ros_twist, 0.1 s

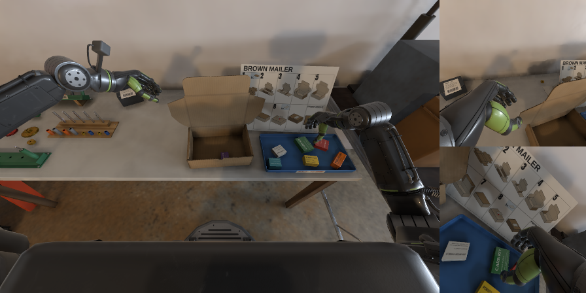R 496 -383 821, 0 1 -100, 100 0 0, 62, tips 15 8 124, 21 86 126, 4 85 125, -13 86 122, -28 88 109. L 548 227 969, 5 -64 -77, -100 -8 0, 33, tips 15 -23 124, 21 -70 126, 4 -70 125, -12 -70 122, -28 -72 109. Base. Head 0 55. Camera 94 0 1299, 57 0 -82, 0 -100 0

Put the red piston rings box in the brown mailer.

right_twist: {linear: {x: 0.027, y: -0.145, z: -0.032}, angular: {x: 0.03, y: 0.00, z: -0.65}}
right_gripper: {position: 0.063}
right_thumb: {thumb_x: 0.000, thumb_y: 0.000, thumb_z: 0.000}
right_index: {index_x: 0.000, index_y: 0.000, index_z: 0.000}
right_middle: {middle_x: 0.000, middle_y: 0.000, middle_z: 0.000}
right_ring: {ring_x: 0.000, ring_y: 0.000, ring_z: 0.000}
right_little: {little_x: 0.000, little_y: 0.000, little_z: 0.000}
left_twist: {linear: {x: 0.000, y: 0.000, z: 0.000}, angular: {x: 0.00, y: 0.00, z: 0.00}}
left_gripper: {position: 0.032}
left_thumb: {thumb_x: 0.000, thumb_y: 0.000, thumb_z: 0.000}
left_index: {index_x: 0.000, index_y: 0.000, index_z: 0.000}
left_middle: {middle_x: 0.000, middle_y: 0.000, middle_z: 0.000}
left_ring: {ring_x: 0.000, ring_y: 0.000, ring_z: 0.000}
left_little: {little_x: 0.000, little_y: 0.000, little_z: 0.000}
cmd_vel: {linear: {x: 0.000, y: 0.000}, angular: {z: 0.00}}
head: {pan: 0.00, tilt: 0.00}
